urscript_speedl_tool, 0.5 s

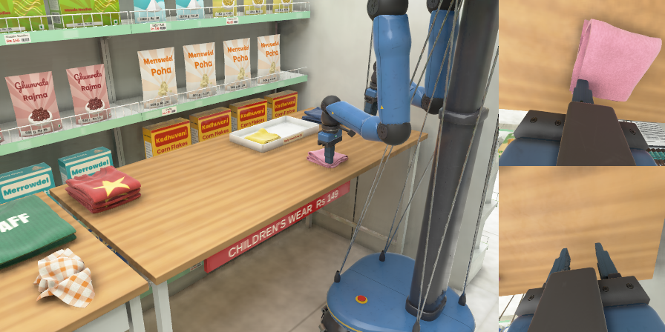R 557 548 1865, -10 99 10, 71 0 70, 50. L 306 627 1504, 3 100 4, 71 -5 70, 0. Base. Camera 1454, -1 40 92, 100 1 0

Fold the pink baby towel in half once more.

speedl(in_tool([0.000, 0.000, 0.000, 0.00, 0.00, 0.00]), a=5) # right
rq_move(120) # right
speedl(in_tool([0.002, -0.003, -0.053, -0.07, 0.01, 0.00]), a=5) # left
rq_move(214) # left
set_base([0.000, 0.000, 0.000])
